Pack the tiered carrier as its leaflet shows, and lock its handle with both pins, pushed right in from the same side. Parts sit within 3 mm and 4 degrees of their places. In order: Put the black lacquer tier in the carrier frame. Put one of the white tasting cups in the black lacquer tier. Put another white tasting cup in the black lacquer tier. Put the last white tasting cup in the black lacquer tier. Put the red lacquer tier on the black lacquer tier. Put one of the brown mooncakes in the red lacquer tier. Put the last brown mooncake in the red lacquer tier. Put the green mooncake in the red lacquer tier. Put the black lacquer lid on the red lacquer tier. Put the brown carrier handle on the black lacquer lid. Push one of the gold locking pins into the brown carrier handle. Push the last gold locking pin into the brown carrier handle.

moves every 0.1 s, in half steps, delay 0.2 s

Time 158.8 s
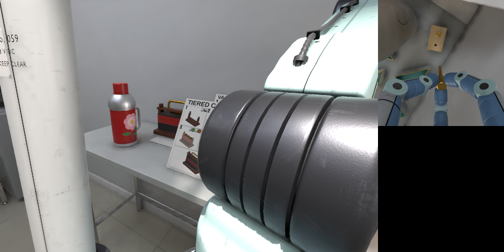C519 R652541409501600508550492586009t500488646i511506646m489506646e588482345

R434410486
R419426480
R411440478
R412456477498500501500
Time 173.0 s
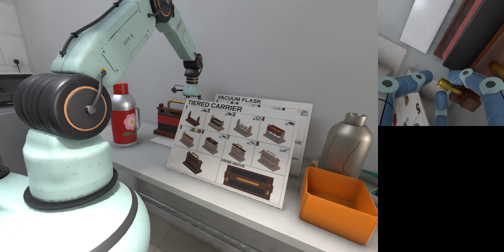C519 R508562470499600500550500586025t500479646i517510646m482510646e475463398

Rt500505500
Rt500506500i495497500m505497500
Rt500506500i495497500m505497500
Rt500505500i495497500m505497500
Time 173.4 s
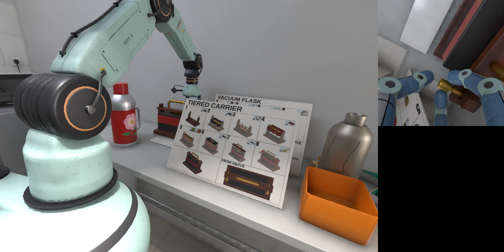C519 R508562470499600500550500586021t500481647i515509647m484509647e475463398

Rt500506499i499500499m501500499
Rt500506500
Rt500505500
Rt500501499i493496497m507496497
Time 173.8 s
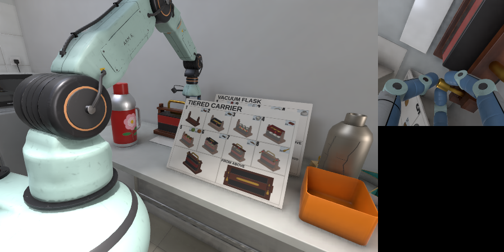C519 R508562470499600500550500586012t500488647i513507648m486507648e475463398

Rt500503497i488493495m512493495
Rt500504496i486492494m514492494
Rt500506497i487495495m512495495
Rt500506497
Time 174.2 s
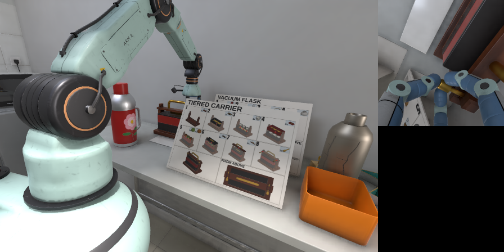C519 R508562470499600500550500586009t500490646i512506647m487506646e475463398

Rm512497495
Ri488497494
hold
hold
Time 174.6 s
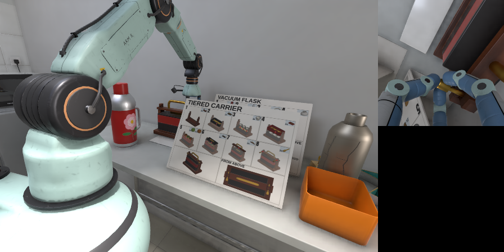C519 R508562470499600500550500586008t500490646i512505647m487505647e475463398

R495502491
R491502480
R488500475
R484500472
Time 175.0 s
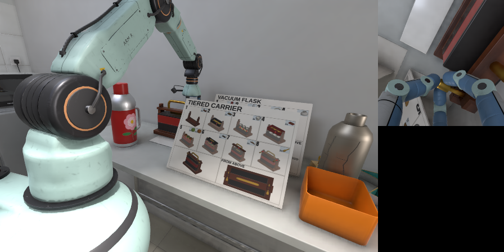C519 R508562469499600500550500586008t500490646i512505647m487506647e475462397

R475500469
R464500470
R442498497
R424498529498500501500
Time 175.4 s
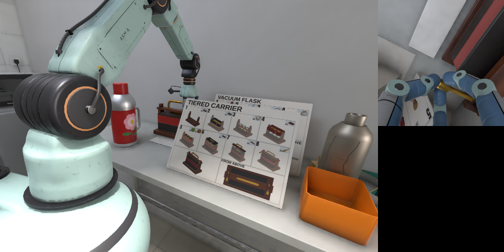C519 R503562462499600501550500586008t500490646i512505647m487506647e471456392

R419498548
R419496555
R418496558498502501500
R419496555
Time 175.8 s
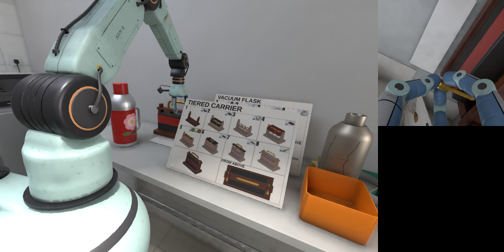C519 R489562467499600500550501586008t500490646i512505647m487506647e466456395

R418496558499502503500
R420498557
R422500557499500503500i487498494m513497494
R429502556
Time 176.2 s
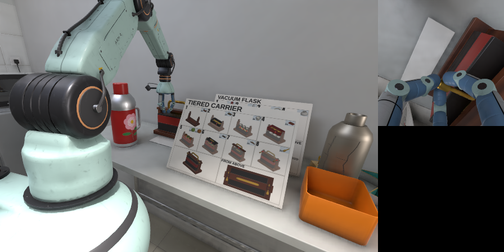C519 R471561479499600498551502586008t500490646i512505647m487506647e459462402

R443502545
R460502531500500500500
R479500515
hold
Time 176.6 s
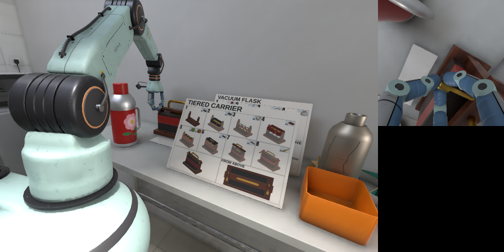C519 R456561490498600497551503586008t500491646i511506647m487506647e452470409

hold
hold
hold
R501500502
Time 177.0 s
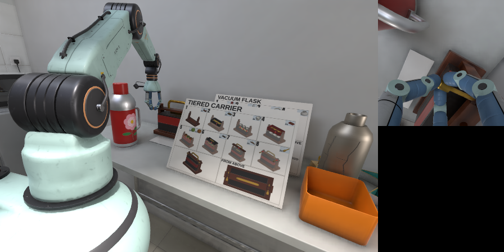C519 R453561492498600497551503586008t500491646i511506647m487506647e451472411

R501500502502500499500
R501502502505498497500t500504498m514498494
R500502500508498498500
R503500501506498499500
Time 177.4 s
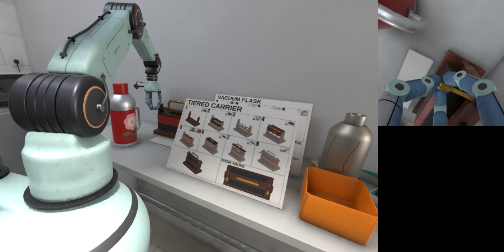C519 R453562492498600498551502586008t500491646i511506647m487506647e451472411

R504500502503498498500
R503502505502498496500
R502500508
R505500509502500499500
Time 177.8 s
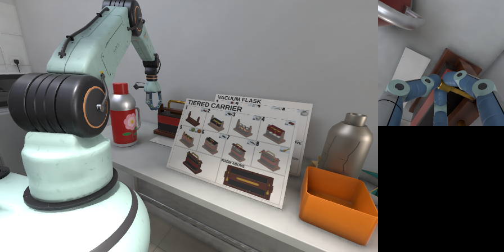C519 R454562493500600502550498587008t500491646i512506647m487507647e451470409

R508502509
R506500510
R506500510502500499500t500503498
R506500510
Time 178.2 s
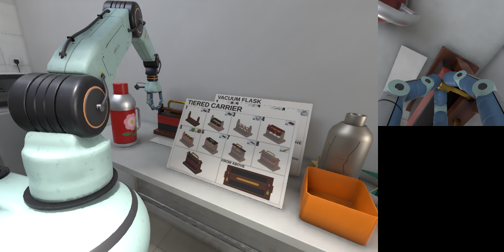C519 R455562495501600503550497587008t500491646i512506647m487507647e451471410

R506500510
R506502510502500499500
R505502509
R505500509502500499500
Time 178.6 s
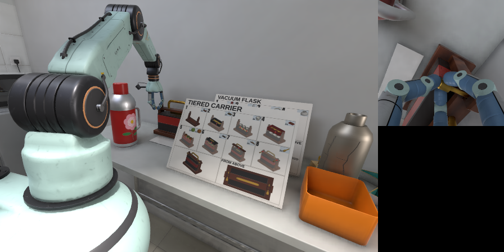C519 R456562497501600504550496587008t500491645i512506647m487507647e451473411

R505500509502500499500
R506500510502500499500
R506500510502500499500i486498494
R506502510502500499500t500503499
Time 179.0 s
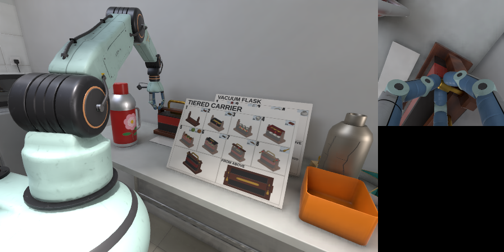C519 R458562499502600505550494587008t500491645i512506647m487507647e452475413

R505502509502500499500
R505502509502500499500
hold
hold
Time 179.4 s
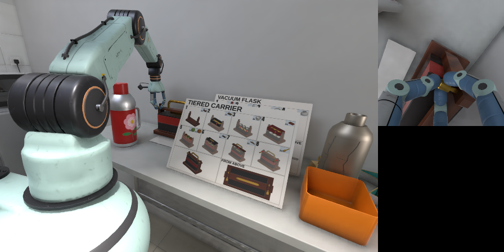C519 R459562501503600506550493587008t500491646i512506647m487506647e452476413

R500502500
hold
hold
hold
hold
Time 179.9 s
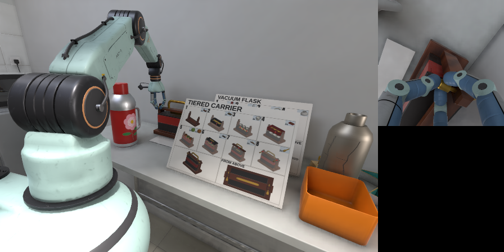C519 R459562501503600507550493586008t500491646i512506647m487506647e452476413

hold
R499502503
hold
R499502503
Rt500502499i490498496m510498496
Rt500501500i496499499m504500499
Rt500499500i501501500m499501500
Rt500497500i503502500m497502500
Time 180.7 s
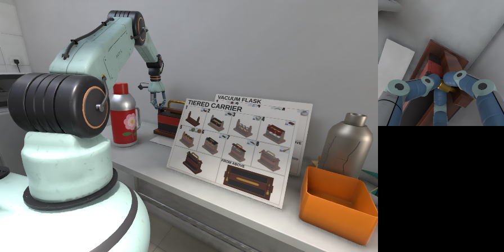C519 R459562502503600507550493586008t500491646i512506647m487506647e452476414

Rt500497500
hold
hold
Ri502502501m498503501
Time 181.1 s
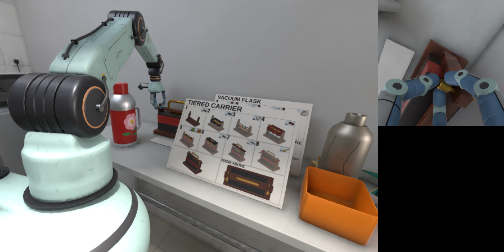C519 R459562502503600507550493586012t500488646i513506647m485506647e452476414

Rt500496500i504504501m496505501
R500500500t500495500i505505500
R499500498t500493500i506506500m494507500
R499498498i506507500m494508500
R499496498t500495500i507507500m492508500
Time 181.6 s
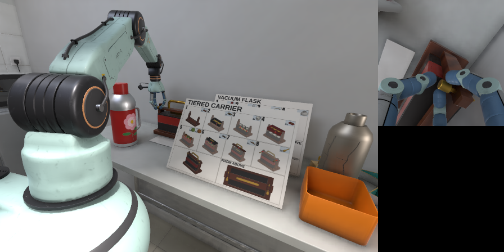C519 R459562501503600507550493586019t500483646i516508646m484507646e452476414

R499488498m493508501
R498480497i505505501
R497472495i502503501m496505502
R497468495i498498501m502498501
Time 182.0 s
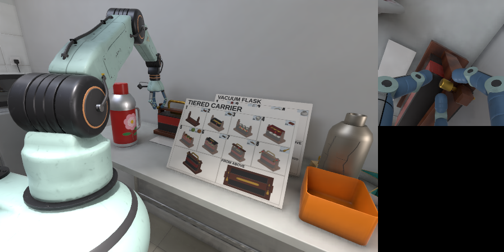C519 R458560501503600507550493586035t500478646i522514646m477515646e452475413

R497468495i497497500m504495500
R496474493i496496500
R498484497m503497499
hold
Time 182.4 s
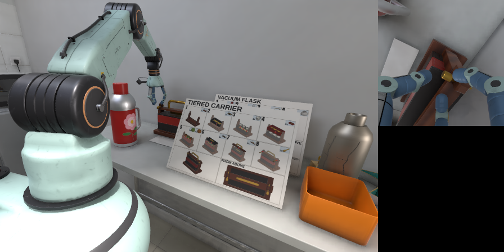C519 R457554500503600507550493587034t500477646i522513647m477514647e452472411

R500500500
hold
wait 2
R508476490
R517450478500498500500
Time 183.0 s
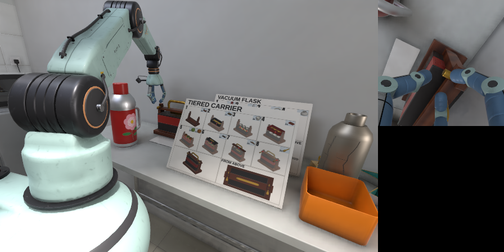C519 R457553499503600507550493587030t500477646i520511647m479512646e451471410

R533428465500496500500
R548414455498492501500
R567416449498488501500
R583428444497486499500
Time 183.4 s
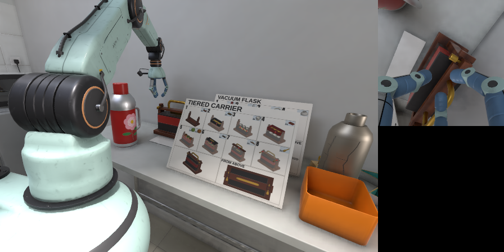C519 R462541494503600507548492588030t500477646i520511647m479512646e453465405

R598444442496486500500
R606460444496484500500
R613472447496482500500
R616480448496482500500
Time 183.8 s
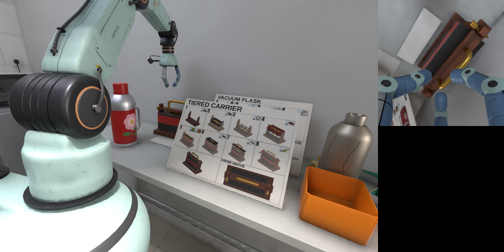C519 R481526482502600506538494592030t500477646i520511647m479512646e460455395

R616484448496482500500
R616486448496482500500
R616490445497482502500
R615494446498482501500
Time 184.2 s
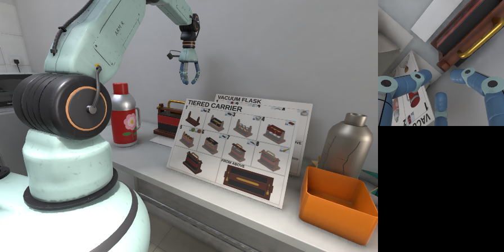C519 R506522471500600504525496597030t500477646i520511647m479512646e469453389

R616496448497484499500
R615498446497484499500
R616502445497486499500
R609502449497488499500
